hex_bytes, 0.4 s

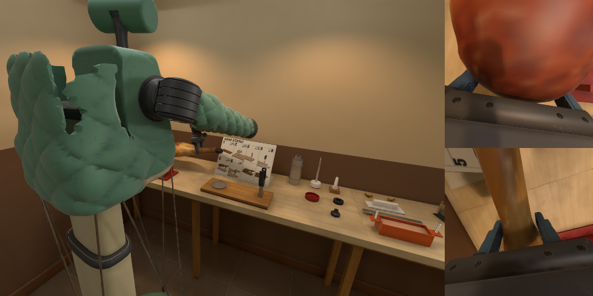R -154 523 1446, 16 98 -7, -46 1 -89, 57. L -412 596 1581, 51 82 -25, -45 1 -89, 110. Base. Camera 695, 1 32 95, 100 -3 0

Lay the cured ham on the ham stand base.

B788F97A88108577E6924B379039828108407E8000800800800
